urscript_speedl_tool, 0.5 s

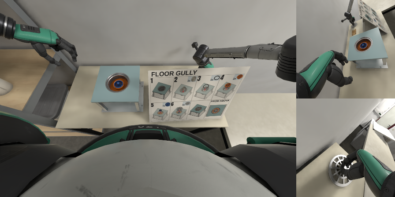R 369 551 460, 0 100 0, 99 0 16, 3, tips 15 38 124, 24 54 124, 6 59 125, -10 40 59, -21 40 54. L -341 299 319, 0 100 0, -87 0 -50, 47, tips 15 -16 125, 24 -78 125, 6 -78 125, -10 -40 66, -21 -39 60. Base. Head 0 62. Camera 572, 0 90 43, 100 0 0

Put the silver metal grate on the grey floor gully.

speedl(in_tool([0.001, 0.000, -0.009, 0.00, 0.00, 0.00]), a=5) # right
rq_move(255) # right
set_thumb([0.000, 0.000, 0.000]) # right
set_index([0.000, 0.000, 0.000]) # right
set_middle([0.000, 0.000, 0.000]) # right
set_ring([-0.001, 0.005, -0.004]) # right
set_little([-0.001, 0.002, -0.004]) # right
speedl(in_tool([0.000, 0.000, 0.000, 0.00, 0.00, 0.00]), a=5) # left
rq_move(130) # left
set_thumb([0.000, 0.000, 0.000]) # left
set_index([0.000, 0.000, 0.000]) # left
set_middle([0.000, 0.000, 0.000]) # left
set_ring([0.000, 0.000, 0.000]) # left
set_little([0.000, 0.000, 0.000]) # left
set_base([0.000, 0.000, 0.000])
set_head([0.00, 0.00])
